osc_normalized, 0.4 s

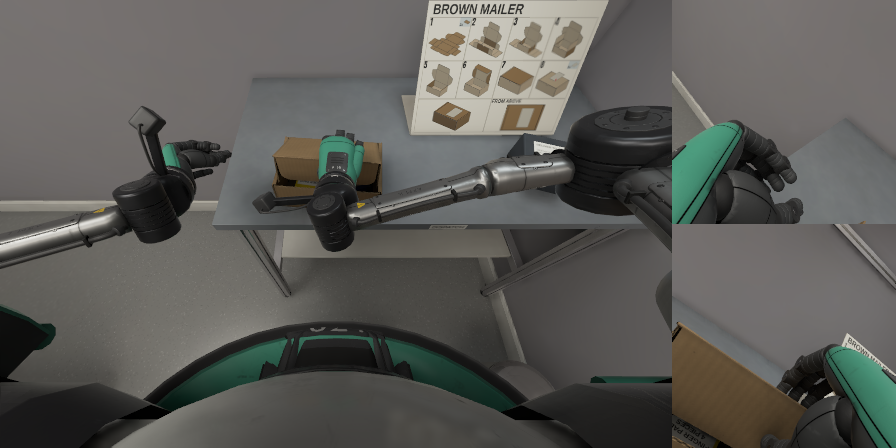R 458 6 125, 58 -4 -82, 81 -7 58, 40, tips 15 21 124, 20 75 125, 4 76 125, -13 75 122, -28 72 109. L 459 231 155, 73 -46 -51, -49 -87 8, 14, tips 15 -32 124, 21 -61 125, 4 -61 125, -12 -61 122, -28 -64 109. Base. Head 0 57. Camera 90 0 515, 50 0 -87, 0 -100 0

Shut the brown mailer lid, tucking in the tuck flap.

[-0.113, 0.014, -0.032, 0.026, 0.249, -0.019, 0.10, -0.012, -0.041, 0.005, 0.002, 0.039, 0.005, 0.000, 0.015, 0.001, 0.000, 0.006, 0.001, 0.000, 0.013, 0.000, 0.000, 0.001, -0.002, 0.000, 0.000, 0.000, 0.71, 0.000, 0.000, 0.000, 0.000, 0.000, 0.000, 0.000, 0.000, 0.000, 0.000, 0.000, 0.000, 0.000, 0.000, 0.000, 0.000, 0.000, 0.000, 0.000, 0.000]
